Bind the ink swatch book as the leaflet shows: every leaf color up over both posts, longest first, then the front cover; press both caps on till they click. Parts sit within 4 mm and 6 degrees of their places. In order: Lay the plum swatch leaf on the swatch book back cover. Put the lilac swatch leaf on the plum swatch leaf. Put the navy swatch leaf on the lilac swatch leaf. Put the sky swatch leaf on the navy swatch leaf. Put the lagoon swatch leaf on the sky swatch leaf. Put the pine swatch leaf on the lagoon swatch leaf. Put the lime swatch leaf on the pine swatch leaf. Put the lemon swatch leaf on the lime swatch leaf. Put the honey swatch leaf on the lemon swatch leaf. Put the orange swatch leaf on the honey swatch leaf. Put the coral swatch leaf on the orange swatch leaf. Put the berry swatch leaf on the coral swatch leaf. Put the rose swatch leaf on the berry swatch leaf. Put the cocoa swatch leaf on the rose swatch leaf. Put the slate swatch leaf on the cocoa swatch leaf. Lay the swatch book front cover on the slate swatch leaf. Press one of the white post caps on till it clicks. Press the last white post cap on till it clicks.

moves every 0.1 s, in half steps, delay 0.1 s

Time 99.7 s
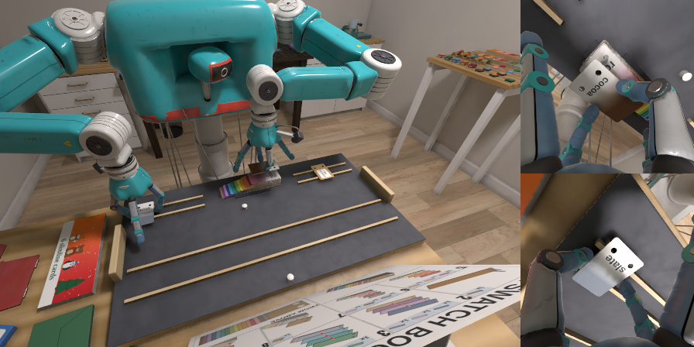C540 R430614351500600500595500532044t500471623i596500609m500529623r404500609e358552353 L503603383500600500532500405030t500522622i583500619m500478622r424500621e571552408

L503498497
L505498489
L507500485
L504502489
L501504496
L500504500
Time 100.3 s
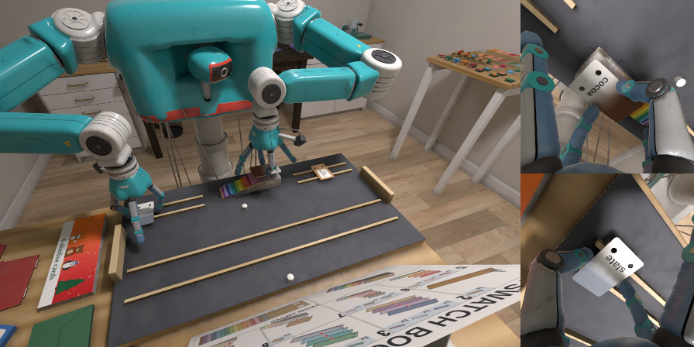C540 R430614351500600500595500532044t500471623i596500609m500529623r404500609e358552353 L504603380499600500532500405030t500522622i583500619m500478622r424500622e571552408

L499506502
L499506502
L499506502
L499508502
L499506502
